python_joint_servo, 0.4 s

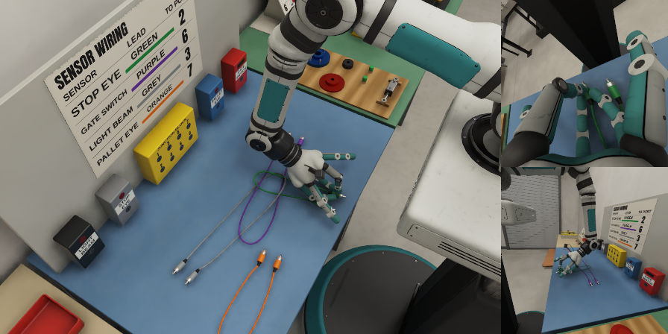R joints -7 68 102 -4 62 -1, 318 15 29, -77 -15 -61, 60 12 -79, 9, tips 0 -9 142, 92 -30 144, 12 8 145, -12 8 145, -101 -33 139. Torso joints 830. Base. Camera 207 618 958, 30 -49 -82, -86 -51 -1
arm.servo_j([-0.116, 1.182, 1.776, -0.072, 1.090, -0.019])
arm.gripper.move(0.009)
arm.move_thumb(0.000, -0.009, 0.142)
arm.move_index(0.092, -0.030, 0.144)
arm.move_middle(0.012, 0.008, 0.145)
arm.move_ring(-0.012, 0.008, 0.145)
arm.move_little(-0.101, -0.033, 0.139)
torso.move(0.830)
base.move(0.000, 0.000, 0.000)

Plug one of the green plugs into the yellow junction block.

arm.servo_j([-0.115, 1.165, 1.788, -0.073, 1.095, -0.019])
arm.gripper.move(0.018)
arm.move_thumb(0.000, -0.016, 0.146)
arm.move_index(0.113, -0.037, 0.129)
arm.move_middle(0.008, 0.015, 0.147)
arm.move_ring(-0.008, 0.016, 0.147)
arm.move_little(-0.113, -0.037, 0.129)
